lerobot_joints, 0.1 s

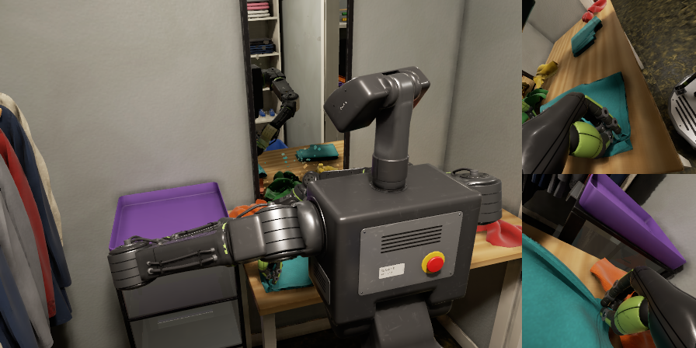R joints 76 5 -96 47 118 -38 -49, 594 89 832, 5 15 -99, 30 94 16, 0, tips 16 42 123, 20 57 126, 4 56 125, -12 51 121, -28 53 109. L joints 50 70 -74 126 82 -45 -27, 329 179 833, 0 0 -100, -26 97 0, 0, tips 13 -50 120, 26 -51 125, 4 -57 127, -13 -48 122, -27 -49 109. Torso joints 409. Base. Camera -602 375 1580, 90 -18 -40, -22 -97 -6
{"right_j1.pos": 75.6, "right_j2.pos": 4.7, "right_j3.pos": -95.7, "right_j4.pos": 47.0, "right_j5.pos": 117.9, "right_j6.pos": -37.8, "right_j7.pos": -48.8, "right_grip.pos": 0, "right_thumb_x.pos": 15.6, "right_thumb_y.pos": 42.2, "right_thumb_z.pos": 122.8, "right_index_x.pos": 20.3, "right_index_y.pos": 57.0, "right_index_z.pos": 125.6, "right_middle_x.pos": 4.2, "right_middle_y.pos": 56.1, "right_middle_z.pos": 124.8, "right_ring_x.pos": -12.4, "right_ring_y.pos": 51.2, "right_ring_z.pos": 121.4, "right_little_x.pos": -27.8, "right_little_y.pos": 53.2, "right_little_z.pos": 109.4, "left_j1.pos": 49.7, "left_j2.pos": 70.0, "left_j3.pos": -74.3, "left_j4.pos": 126.0, "left_j5.pos": 81.6, "left_j6.pos": -45.4, "left_j7.pos": -26.5, "left_grip.pos": 0, "left_thumb_x.pos": 13.2, "left_thumb_y.pos": -49.8, "left_thumb_z.pos": 120.2, "left_index_x.pos": 26.1, "left_index_y.pos": -51.0, "left_index_z.pos": 124.9, "left_middle_x.pos": 3.5, "left_middle_y.pos": -57.5, "left_middle_z.pos": 127.1, "left_ring_x.pos": -13.0, "left_ring_y.pos": -48.1, "left_ring_z.pos": 122.1, "left_little_x.pos": -27.0, "left_little_y.pos": -49.4, "left_little_z.pos": 109.5, "t1.pos": 408.6, "forward.pos": 0.0, "left.pos": 0.0, "turn_left.pos": 0.0}

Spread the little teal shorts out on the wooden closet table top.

{"right_j1.pos": 75.1, "right_j2.pos": 4.3, "right_j3.pos": -95.4, "right_j4.pos": 46.0, "right_j5.pos": 117.9, "right_j6.pos": -37.9, "right_j7.pos": -49.5, "right_grip.pos": 0, "right_thumb_x.pos": 16.9, "right_thumb_y.pos": 55.0, "right_thumb_z.pos": 117.8, "right_index_x.pos": 20.3, "right_index_y.pos": 47.3, "right_index_z.pos": 122.3, "right_middle_x.pos": 4.5, "right_middle_y.pos": 52.7, "right_middle_z.pos": 123.5, "right_ring_x.pos": -12.4, "right_ring_y.pos": 51.1, "right_ring_z.pos": 121.4, "right_little_x.pos": -27.8, "right_little_y.pos": 53.2, "right_little_z.pos": 109.4, "left_j1.pos": 48.8, "left_j2.pos": 69.9, "left_j3.pos": -74.7, "left_j4.pos": 125.4, "left_j5.pos": 81.0, "left_j6.pos": -44.6, "left_j7.pos": -27.1, "left_grip.pos": 0, "left_thumb_x.pos": 19.5, "left_thumb_y.pos": -71.8, "left_thumb_z.pos": 107.7, "left_index_x.pos": 19.1, "left_index_y.pos": -35.3, "left_index_z.pos": 117.3, "left_middle_x.pos": 4.4, "left_middle_y.pos": -43.9, "left_middle_z.pos": 120.1, "left_ring_x.pos": -12.8, "left_ring_y.pos": -47.4, "left_ring_z.pos": 121.8, "left_little_x.pos": -27.1, "left_little_y.pos": -49.4, "left_little_z.pos": 109.5, "t1.pos": 408.5, "forward.pos": 0.1, "left.pos": 0.0, "turn_left.pos": 0.0}
